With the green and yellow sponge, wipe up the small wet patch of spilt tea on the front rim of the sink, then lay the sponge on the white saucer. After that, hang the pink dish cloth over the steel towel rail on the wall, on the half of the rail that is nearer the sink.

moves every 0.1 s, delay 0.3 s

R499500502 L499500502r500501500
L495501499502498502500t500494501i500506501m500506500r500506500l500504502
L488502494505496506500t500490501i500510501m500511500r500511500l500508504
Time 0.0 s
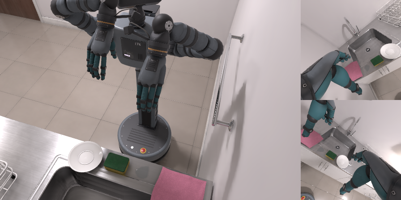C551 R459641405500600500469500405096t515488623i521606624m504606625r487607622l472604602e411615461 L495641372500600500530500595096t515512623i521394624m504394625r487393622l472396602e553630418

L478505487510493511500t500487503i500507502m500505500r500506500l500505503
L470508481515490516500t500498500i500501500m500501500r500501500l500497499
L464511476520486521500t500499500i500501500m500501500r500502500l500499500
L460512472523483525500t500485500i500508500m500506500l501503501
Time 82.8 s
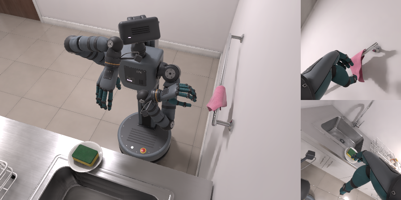C551 R459686405500600500469500405096t515488623i521606624m504606625r487607622l472604602e411659461 L538695406593532481468595506032t515477624i521430626m504430625r487429622l472427609e518759422

hold
hold
hold
hold
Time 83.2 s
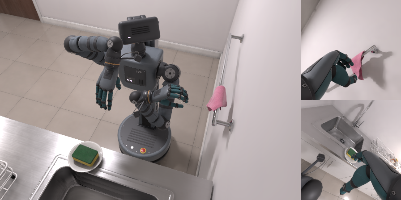C551 R459686405500600500469500405096t515488623i521606624m504606625r487607622l472604602e411659461 L533696406593532481468595506032t515477624i521430625m504430625r487429622l472427609e515759422

L501500501
hold
hold
hold
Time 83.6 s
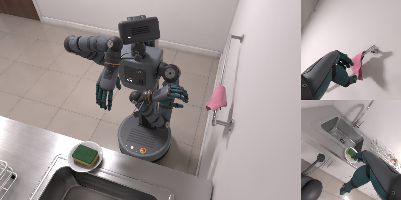C551 R459686405500600500469500405096t515488623i521606624m504606625r487607622l472604602e411659461 L533696406593532481468595506032t515477624i521430626m504430625r487429622l472427609e514759422

L500500501
hold
hold
hold
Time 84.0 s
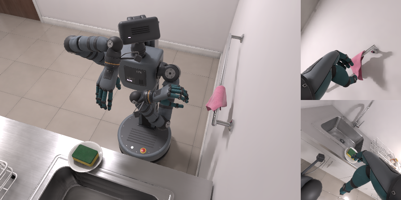C551 R459686405500600500469500405096t515488623i521606624m504606625r487607622l472604602e411659461 L534696406593532481468595506032t515477624i521430625m504430625r487429622l472427609e515759423

hold
hold
hold
hold
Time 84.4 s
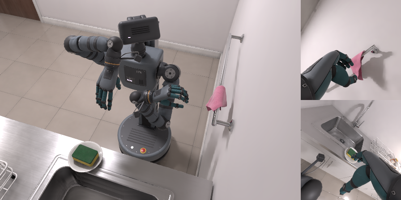C551 R459686405500600500469500405096t515488623i521606624m504606625r487607622l472604602e411659461 L534696406593532481468595506032t515477624i521430625m504430625r487429622l472427609e515759423

hold
hold
hold
hold
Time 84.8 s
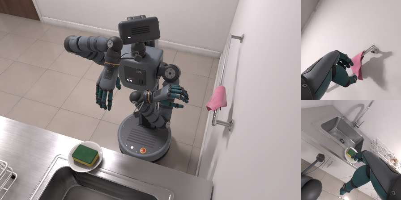C551 R459686405500600500469500405096t515488623i521606624m504606625r487607622l472604602e411659461 L534696406593532481468595506032t515477624i521430626m504430625r487429622l472427609e515759423

hold
hold
hold
hold
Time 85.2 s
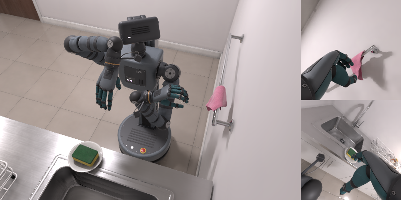C551 R459686405500600500469500405096t515488623i521606624m504606625r487607622l472604602e411659461 L534696406593532481468595506032t515477624i521430626m504430625r487429622l472427609e515759423

done
